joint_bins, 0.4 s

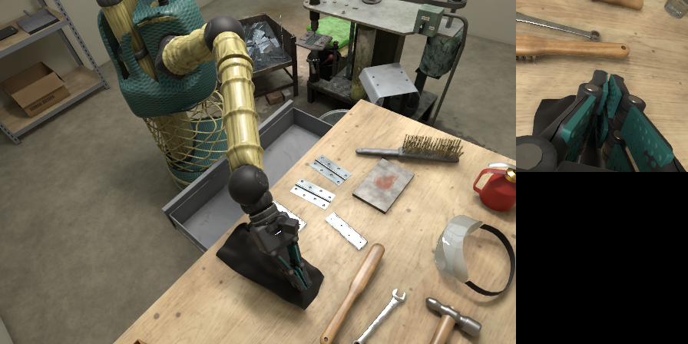R joints 135 38 -78 60 -106 35 -52, 481 -1222 978, 37 -67 -64, -86 -51 5, 3. Torso joints 408. Camera 469 -1481 1673, -7 63 -77, 99 -4 -13

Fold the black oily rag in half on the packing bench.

134 129 124 125 126 125 127 9 128
